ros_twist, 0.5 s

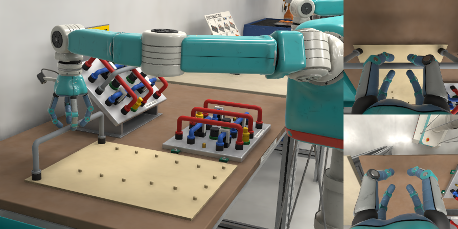R 337 -376 153, 0 0 -100, 53 84 0, 41, tips 0 -27 123, 27 0 124, 0 27 123, -27 0 123. L 558 500 97, 0 0 -100, 85 -53 0, 41, tips 0 27 123, 27 0 123, 0 -27 123, -28 0 124. Base. Camera -372 1334 477, 57 -77 -27, -80 -60 3

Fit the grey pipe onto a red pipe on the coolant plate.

right_twist: {linear: {x: 0.000, y: 0.000, z: 0.000}, angular: {x: 0.00, y: 0.00, z: 0.00}}
right_gripper: {position: 0.041}
right_thumb: {thumb_x: 0.000, thumb_y: 0.000, thumb_z: 0.000}
right_index: {index_x: 0.000, index_y: 0.000, index_z: 0.000}
right_middle: {middle_x: 0.000, middle_y: 0.000, middle_z: 0.000}
right_ring: {ring_x: 0.000, ring_y: 0.000, ring_z: 0.000}
left_twist: {linear: {x: -0.004, y: 0.002, z: -0.006}, angular: {x: 0.00, y: 0.00, z: 0.00}}
left_gripper: {position: 0.019}
left_thumb: {thumb_x: 0.000, thumb_y: -0.025, thumb_z: 0.000}
left_index: {index_x: -0.024, index_y: 0.000, index_z: 0.000}
left_middle: {middle_x: 0.000, middle_y: 0.023, middle_z: 0.000}
left_ring: {ring_x: 0.025, ring_y: 0.000, ring_z: 0.000}
cmd_vel: {linear: {x: 0.000, y: 0.000}, angular: {z: 0.002}}
